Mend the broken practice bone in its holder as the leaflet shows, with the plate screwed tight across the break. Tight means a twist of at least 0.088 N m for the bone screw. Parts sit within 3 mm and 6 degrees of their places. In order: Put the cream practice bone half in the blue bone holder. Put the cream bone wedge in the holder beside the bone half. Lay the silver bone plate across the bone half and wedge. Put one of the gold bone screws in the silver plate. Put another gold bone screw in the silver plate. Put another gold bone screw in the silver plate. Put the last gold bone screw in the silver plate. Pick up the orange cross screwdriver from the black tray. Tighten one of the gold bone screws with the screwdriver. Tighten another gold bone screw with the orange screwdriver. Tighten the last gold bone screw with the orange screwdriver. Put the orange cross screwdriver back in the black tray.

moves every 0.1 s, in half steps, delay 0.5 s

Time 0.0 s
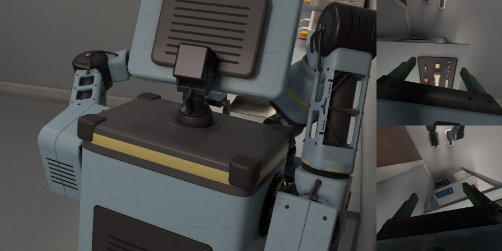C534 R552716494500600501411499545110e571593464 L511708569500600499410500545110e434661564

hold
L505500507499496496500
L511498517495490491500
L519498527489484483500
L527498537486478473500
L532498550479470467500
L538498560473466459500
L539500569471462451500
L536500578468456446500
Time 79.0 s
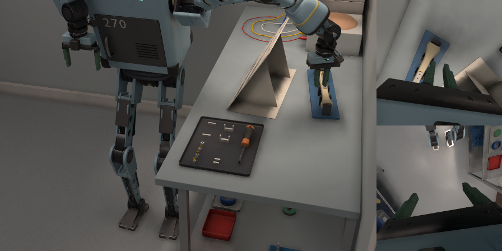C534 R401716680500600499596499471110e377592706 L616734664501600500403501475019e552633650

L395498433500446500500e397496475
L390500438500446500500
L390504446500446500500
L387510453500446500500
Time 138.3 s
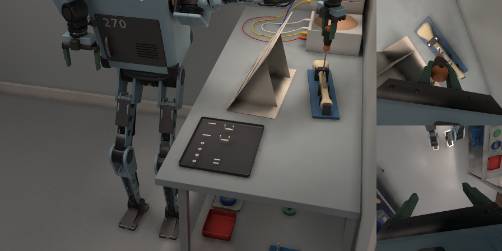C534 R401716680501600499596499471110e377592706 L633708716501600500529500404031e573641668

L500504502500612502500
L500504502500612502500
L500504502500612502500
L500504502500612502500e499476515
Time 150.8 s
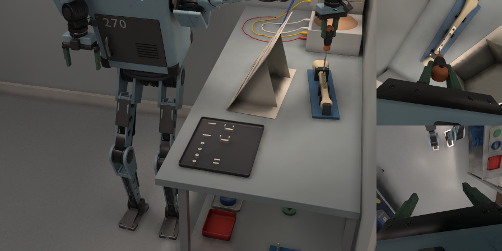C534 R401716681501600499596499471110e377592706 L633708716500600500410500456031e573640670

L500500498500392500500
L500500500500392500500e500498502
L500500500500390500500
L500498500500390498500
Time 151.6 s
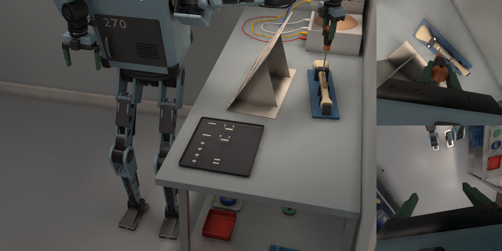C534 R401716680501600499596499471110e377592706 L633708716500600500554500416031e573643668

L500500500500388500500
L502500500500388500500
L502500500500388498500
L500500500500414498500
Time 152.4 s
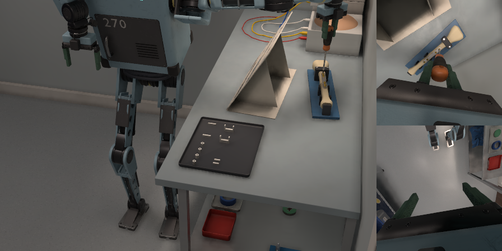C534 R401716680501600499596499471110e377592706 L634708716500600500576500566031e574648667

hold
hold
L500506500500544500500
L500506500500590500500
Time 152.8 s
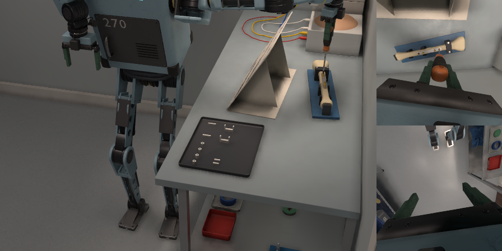C534 R401716680501600499596499471110e377592706 L634709716500600500554500584031e574648667

L500506500500604502500
L500506500500604502500
L500506500500604502500
L498506500500606500500
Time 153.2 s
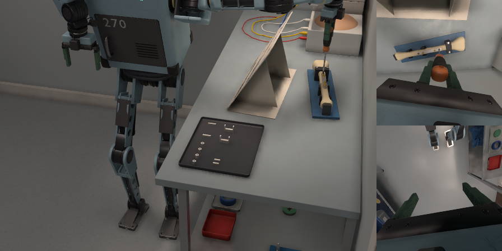C534 R401716680501600499596499471110e377592706 L633709716500600500557500582031e574648667

L498506500500606500500
L500506502500604502500
L500506502500604502500
L500506502500604502500
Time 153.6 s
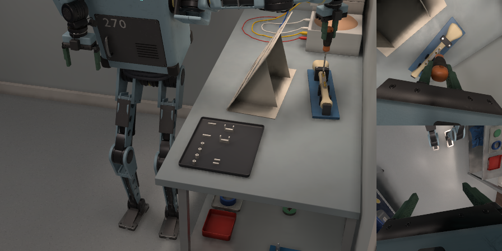C534 R401716680501600499596499471110e377592706 L633709716500600500598500519031e573646667

L500506502500606500500
L500506502500606500500
L500506502500606500500
L500506502500600500500
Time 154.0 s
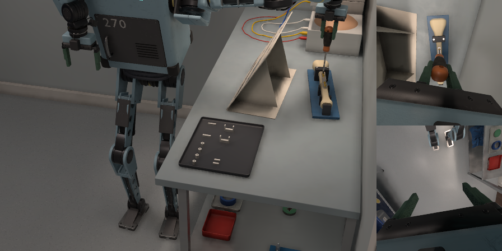C534 R401716680501600499596499471110e377592706 L633709716500600500582500443031e573645668

L500506502500562500500
L500506502500524500500
hold
hold
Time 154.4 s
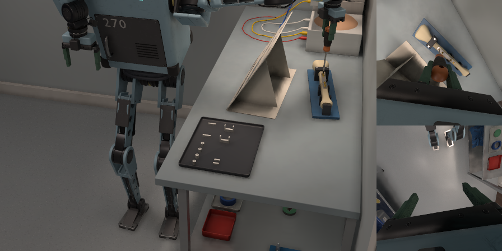C534 R401716680501600499596499471110e377592706 L633709716500600500518500402031e573642668

L500496500
L500486500502498500500
L500474498502476500500
L499466496500448500500
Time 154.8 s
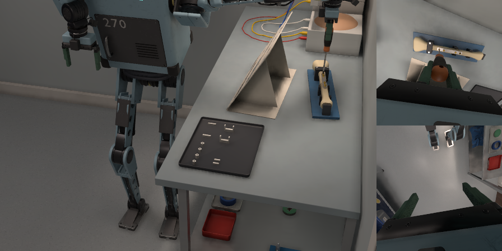C534 R401716680501600499596499471110e377592706 L633709716500600499481499402031e573642669

L498470490500422500500
L499472484500406500500
L499472472500398500500
L495474464500396500500
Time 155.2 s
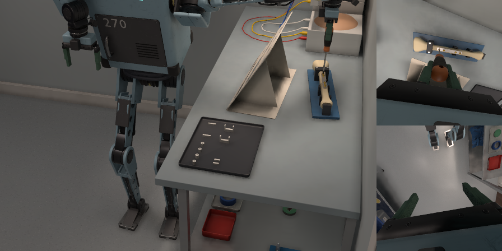C534 R401716680500600499596499471110e377592706 L633707716500600500484500401031e573641668

L494482458500396498500
L495488454500394498500
L495494454500396500500
L496498458500398500500
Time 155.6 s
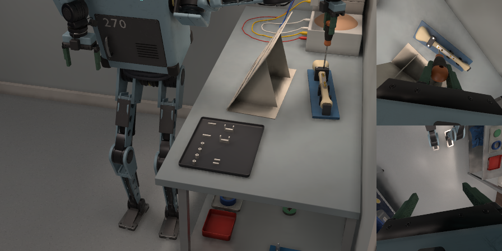C534 R401716681501600499596499471110e377592706 L633701713500600500545500411031e571642666

L497502464500396500500
L496504466498394500500
L497504472498396498500
L497504476500396498500
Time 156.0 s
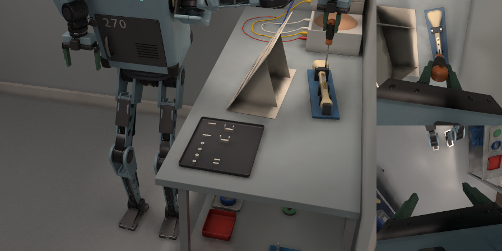C534 R401716680501600499596499471110e377592706 L632697704500600500595500470031e567642660

L496506480500396500500
L497506484500400500500
L500504490500414500500
L501502494500434500500
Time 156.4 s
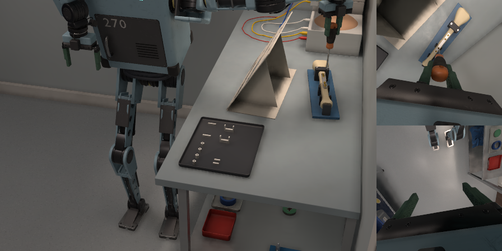C534 R401716680501600499596499471110e377592706 L631697696500600500588500548031e564645656

L500502498498462500500
hold
hold
hold
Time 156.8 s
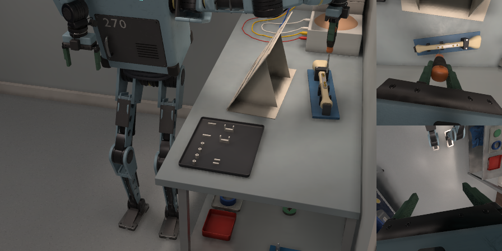C534 R401716680501600499596499471110e377592706 L630699692500600500530500595031e563647654

L500512500502478500500
L500526500502456500500
L500532500500450498500
L500530500500454498500
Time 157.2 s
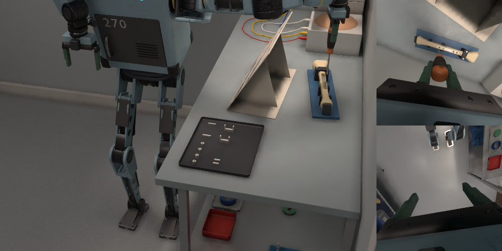C534 R401716680501600499596499471110e377592706 L630699691500600499507501600031e563648654

L498524500500472500500
L498518500
L500512500
L500508500500500500500
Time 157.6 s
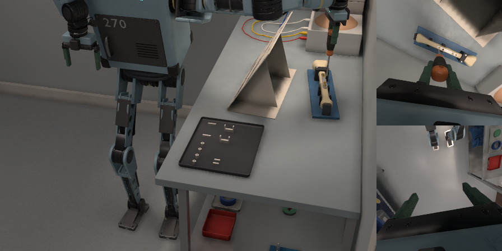C534 R401716680501600499596499471110e377592706 L630703691500600500486500599031e563650653

hold
hold
L502506500
hold
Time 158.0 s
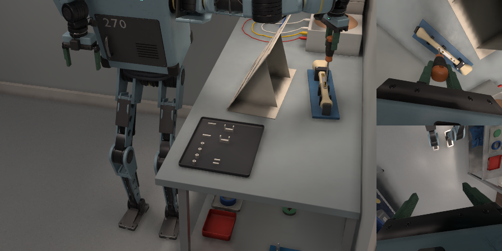C534 R401716680501600499596499471110e377592706 L630708691500600500469500595031e563651653

L502506500500508500500
L502506500500550500500
L502506498500594500500
L502506498500612500500
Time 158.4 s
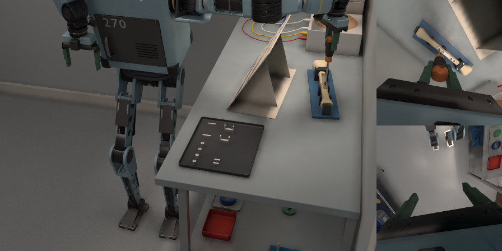C534 R401716681501600499596499471110e377592706 L630708691500600500469500595031e563651653

L502504498500616500500
L502504498500616500500
L500504498500618500500
L500504498500620500500e496478503
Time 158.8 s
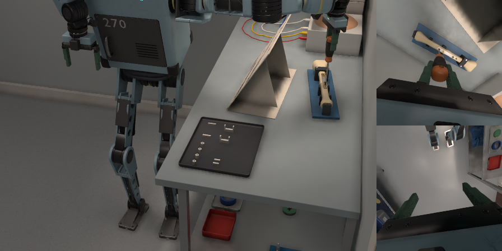C534 R401716681501600499596499471110e377592706 L630708691500600500505500600031e563650653

L500504498500616500500
L500504498500618502500
L498504498498618502500
L498504500498618502500
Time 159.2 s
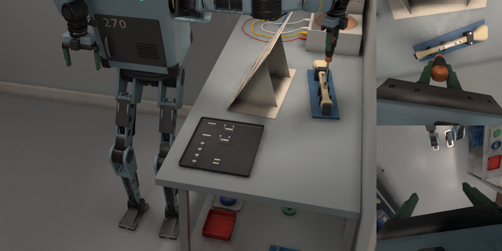C534 R401716681501600499596499471110e377592706 L630708691500600500580500560031e562648653

L498504500498616502500
L498504500500618502500
L498504500500618502500
L498504502498618502500
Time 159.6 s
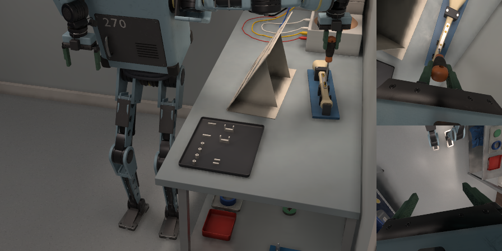C534 R401716681501600499596499471110e377592706 L630708691500600501597500476031e562643654

L498504502498618502500
L498504502500618502500
L500504502500618502500
L500504502500616502500
